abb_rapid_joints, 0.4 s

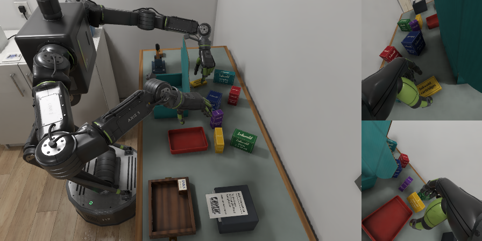R joints 66 76 -63 119 71 -52 23, 483 -281 172, 15 7 -99, 91 39 17, 72, tips 15 3 124, 21 90 125, 4 91 125, -13 91 122, -28 92 108. L joints 72 22 -72 44 110 -76 -55, 576 119 46, -26 -8 -96, -29 96 0, 41, tips 15 -9 125, 15 -85 125, 6 -44 74, -10 -40 66, -21 -39 59. Torso joints 430. Base. Camera 369 -892 789, 8 69 -72, 99 -11 1
T_ROB_R: MoveAbsJ [65.9,76.2,-62.5,118.7,70.7,-52.0,22.6], vmax, fine, tool0;
T_ROB_R: g_MoveTo 72.2;
T_ROB_R: Set_thumb [15.1,3.2,124.4];
T_ROB_R: Set_index [20.8,90.4,125.2];
T_ROB_R: Set_middle [3.8,90.5,125.3];
T_ROB_R: Set_ring [-12.8,91.0,121.8];
T_ROB_R: Set_little [-28.0,91.9,108.3];
T_ROB_L: MoveAbsJ [72.2,22.3,-72.5,44.3,110.1,-75.6,-54.6], vmax, fine, tool0;
T_ROB_L: g_MoveTo 40.6;
T_ROB_L: Set_thumb [15.0,-8.6,124.5];
T_ROB_L: Set_index [15.3,-84.8,125.3];
T_ROB_L: Set_middle [6.2,-43.8,73.8];
T_ROB_L: Set_ring [-9.9,-40.1,65.7];
T_ROB_L: Set_little [-21.2,-39.3,59.1];
Set_torso [430.0];
Set_base [0.0,0.0,0.0];

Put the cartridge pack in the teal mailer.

T_ROB_R: MoveAbsJ [65.7,75.9,-62.5,116.5,72.7,-50.5,18.9], vmax, fine, tool0;
T_ROB_R: g_MoveTo 72.1;
T_ROB_R: Set_thumb [15.2,2.8,124.4];
T_ROB_R: Set_index [20.8,90.7,125.0];
T_ROB_R: Set_middle [3.9,91.1,125.3];
T_ROB_R: Set_ring [-12.8,91.5,121.8];
T_ROB_R: Set_little [-27.9,92.0,108.5];
T_ROB_L: MoveAbsJ [71.5,22.0,-72.4,44.1,109.8,-74.9,-55.0], vmax, fine, tool0;
T_ROB_L: g_MoveTo 38.5;
T_ROB_L: Set_thumb [15.1,-9.9,124.5];
T_ROB_L: Set_index [15.4,-82.7,125.2];
T_ROB_L: Set_middle [6.2,-42.7,74.4];
T_ROB_L: Set_ring [-9.4,-40.1,66.0];
T_ROB_L: Set_little [-20.4,-39.2,59.7];
Set_base [0.0,0.1,0.0];
